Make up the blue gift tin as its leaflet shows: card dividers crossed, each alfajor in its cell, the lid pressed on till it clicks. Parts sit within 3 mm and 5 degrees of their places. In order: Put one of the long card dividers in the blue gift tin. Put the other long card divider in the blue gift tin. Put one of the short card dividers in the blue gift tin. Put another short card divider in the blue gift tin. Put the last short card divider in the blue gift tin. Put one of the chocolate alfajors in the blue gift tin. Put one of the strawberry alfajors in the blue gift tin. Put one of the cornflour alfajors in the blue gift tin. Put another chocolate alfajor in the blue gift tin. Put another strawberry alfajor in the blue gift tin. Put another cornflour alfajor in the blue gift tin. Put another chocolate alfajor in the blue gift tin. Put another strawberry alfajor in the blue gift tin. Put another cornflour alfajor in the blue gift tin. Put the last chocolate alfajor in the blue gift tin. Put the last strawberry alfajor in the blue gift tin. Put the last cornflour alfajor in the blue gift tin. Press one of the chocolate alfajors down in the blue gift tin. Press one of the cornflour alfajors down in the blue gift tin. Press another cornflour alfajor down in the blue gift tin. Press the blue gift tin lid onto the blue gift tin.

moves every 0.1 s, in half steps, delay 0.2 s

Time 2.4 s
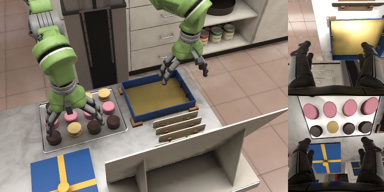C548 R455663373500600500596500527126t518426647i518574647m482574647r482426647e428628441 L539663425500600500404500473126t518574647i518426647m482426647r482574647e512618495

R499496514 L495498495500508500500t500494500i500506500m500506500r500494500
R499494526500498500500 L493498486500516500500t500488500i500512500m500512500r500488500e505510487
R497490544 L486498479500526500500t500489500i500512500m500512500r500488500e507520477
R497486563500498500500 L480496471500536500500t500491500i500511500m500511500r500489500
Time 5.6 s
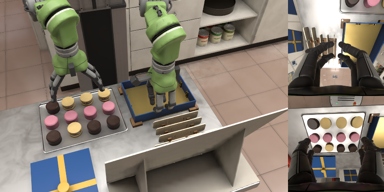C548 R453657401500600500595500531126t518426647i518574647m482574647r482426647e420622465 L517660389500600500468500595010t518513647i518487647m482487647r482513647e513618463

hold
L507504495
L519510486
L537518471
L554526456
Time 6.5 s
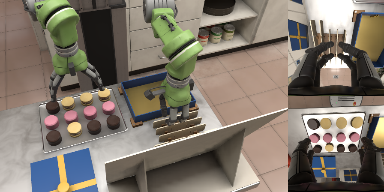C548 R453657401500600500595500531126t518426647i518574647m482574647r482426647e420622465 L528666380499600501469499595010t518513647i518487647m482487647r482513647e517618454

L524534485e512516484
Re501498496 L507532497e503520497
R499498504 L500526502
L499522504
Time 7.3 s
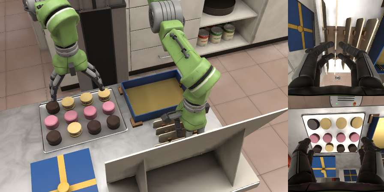C548 R453657401500600500595500531126t518426647i518574647m482574647r482426647e420622465 L538678372500600500469500595010t518513647i518487647m482487647r482513647e522621447

Lt500495500i500505500m500505500r500495500
Lt500495500i500505500r500495500
Lt500495500i500506500m500505500r500495500
Lt500495500i500505500m500505500r500495500
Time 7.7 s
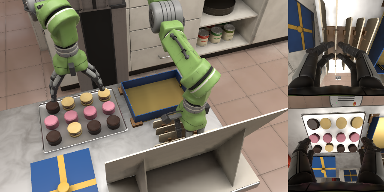C548 R453657401500600500595500531126t518426647i518574647m482574647r482426647e420622465 L538679372500600500470500595006t518511647i518489647m482489647r482511647e522622447

Lt500495497i500508496m500508496r500492496
Lt500487493i500521488m500520489r500480489
Lt500479486i500532478m500531479r500469479
Lt500477486i500533478m500532478r500468478
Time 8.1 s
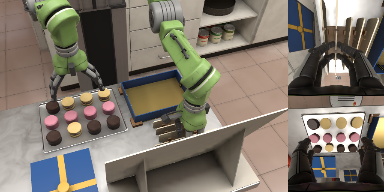C548 R453657401500600500595500531126t518426647i518574647m482574647r482426647e420622465 L538679372500600500470500595000t518507647i518492648m482492647r482507647e522621447

Lt500478487
Li500532479m500531480
L500496502
L500488502
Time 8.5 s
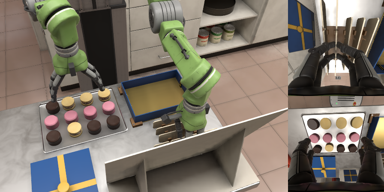C548 R453657401500600500595500531126t518426647i518574647m482574647r482426647e420622465 L538679372500600500470500595000t518506646i518494646m482494646r482506646e522622447

L500476502
L499464504
L497454505
L492456517498500500500
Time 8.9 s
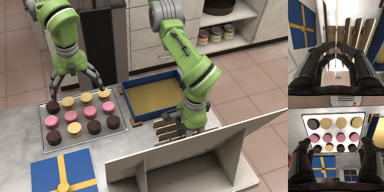C548 R453657401500600500595500531126t518426647i518574647m482574647r482426647e420622465 L538675372500600500470500595000t518506646i518493646m482493646r482506646e522621447

L487460532496498499500
L479468551496498499500
L474474564494500499500
L469486579492500498500
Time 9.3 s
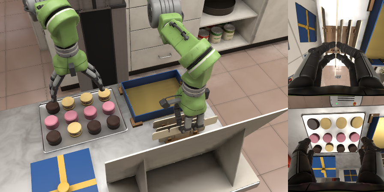C548 R453657401500600500595500531126t518426647i518574647m482574647r482426647e420622465 L536666376500600497469503595000t518506646i518493646m482493646r482506646e521619451

L462496592490498498500
L459502598490498498500
L460504600492498500500
L460504602492498500500
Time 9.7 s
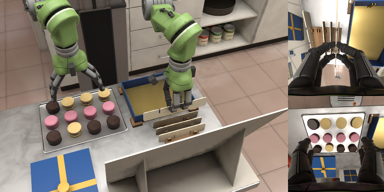C548 R453657401500600500595500531126t518426647i518574647m482574647r482426647e420621465 L529664394502599489469511594000t518506646i518494646m482493646r482506646e516624470

L458504600492498498500
L462508592492500498500
L467508581492500498500
L475508562494500501500
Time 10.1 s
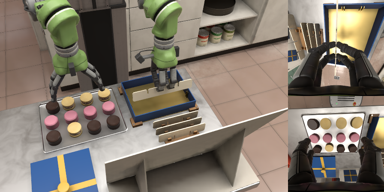C548 R453657401500600500595500531126t518426647i518574647m482574647r482426647e420622465 L520664414504598482468519593000t518506646i518494646m482493646r482506646e511629495

L482508545
L487508530500500500500
L492506517
L496504507500500500500
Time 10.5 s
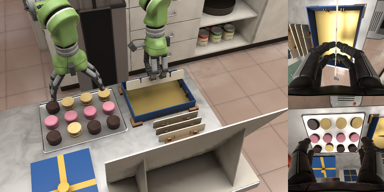C548 R453657401500600500595500531126t518426647i518574647m482574647r482426647e420622465 L515666426504597477468523592000t518506646i518494646m482493646r482506646e510630512

hold
hold
L500500502
hold
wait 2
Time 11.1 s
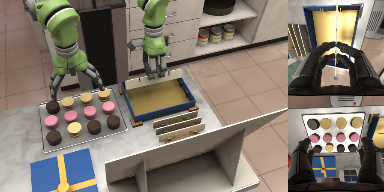C548 R453657401500600500595500531126t518426647i518574647m482574647r482426647e420622465 L515667428504597477468523592000t518506646i518494646m482493646r482506646e510630515

L502508500498498500500
L502516498496498499500e498514508
L502516498496500499500
L502514502
L502510502
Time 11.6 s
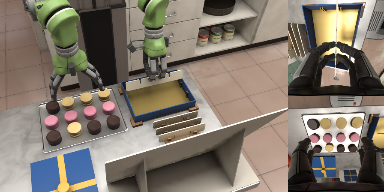C548 R453657401500600500595500531126t518426647i518574647m482574647r482426647e420622465 L515668427505597477467523591000t518506646i518494646m482493646r482506646e510631516

L503508503
L502508502501500496500r500470480
L500512502501500494500
L500514502501500496500
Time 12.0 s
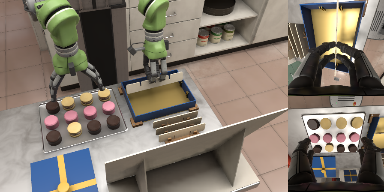C548 R453657401500600500595500531126t518426647i518574647m482574647r482426647e420622465 L515671427505597475467525591000t518506646i518494646m482493645r482506645e510632516

L500512502
hold
L501512504
L500512508
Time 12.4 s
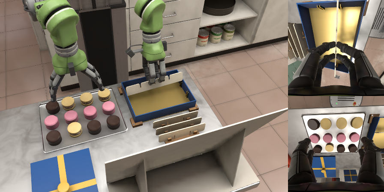C548 R453657401500600500595500531126t518426647i518574647m482574647r482426647e420622465 L515672427509597476468526591000t518506646i518494646m482493645r482506645e511633516

L498512510503500503500
Re500498500 L502512502513500505500e497508475
L503512495525500509500
L504514489532500511500
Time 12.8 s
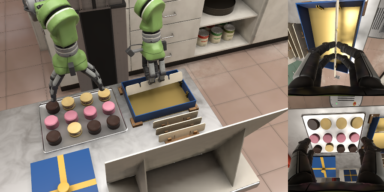C548 R453657401500600500595500531126t518426647i518574647m482574647r482426647e420622465 L515672428508597476468526591000t518506646i518494646m482493645r482506645e511633517

L507514487534500511500
L506514491523500509500
hold
L502516502
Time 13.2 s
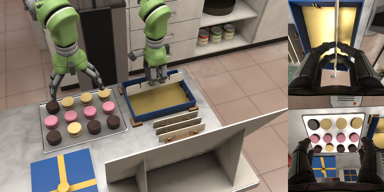C548 R453657402500600500595500531126t518426647i518574647m482574647r482426647e420622465 L515672426502600495468505594000t518506646i518494645m482494645r482506645e510630503

hold
L502514502
L502504502
L502492502
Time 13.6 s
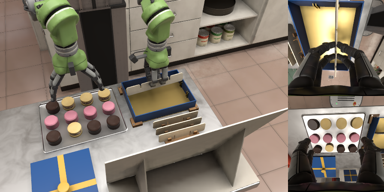C548 R453657402500600500595500531126t518426647i518574647m482574647r482426647e420622465 L515672426501600498467502595000t518506646i518494645m482494645r482506645e510629501

L501484504498500502500
L501478506491500502500
L498488510487502505500
L498500512483502505500
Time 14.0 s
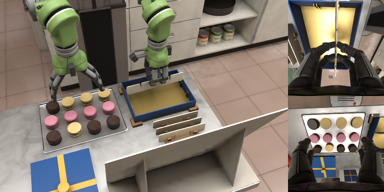C548 R453657401500600500595500531126t518426647i518574647m482574647r482426647e420622465 L516671426500600498467502595000t518506646i518494645m482494645r482506645e510628502

L498504508
L499502504496500501500
hold
hold
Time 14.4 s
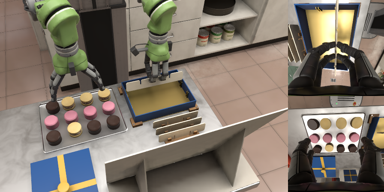C548 R453657401500600500595500531126t518426647i518574647m482574647r482426647e420621465 L515670427498599488468510594000t518506646i518494645m482494645r482506645e510630508

hold
hold
hold
L498496502495500497500
